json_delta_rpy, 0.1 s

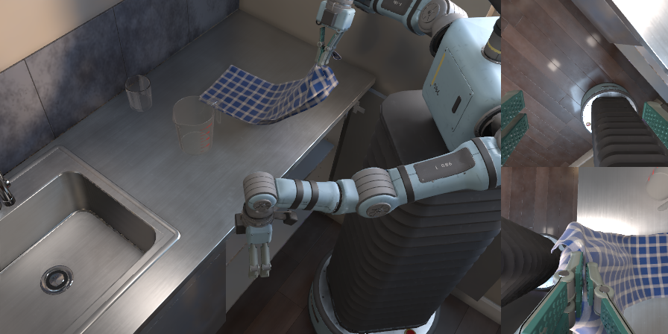R 311 -274 1202, 23 30 -93, 73 -69 -4, 3. L 553 212 1055, 0 0 -100, 0 -100 0, 120. Camera 675 782 2090, -11 -61 -78, -99 13 4

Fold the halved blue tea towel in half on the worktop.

{"right": {"position": {"x": 0.4, "y": 0.3, "z": 0.8}, "rotation": {"roll": 0.2, "pitch": -0.3, "yaw": 0.2}, "grip": 0.03}}
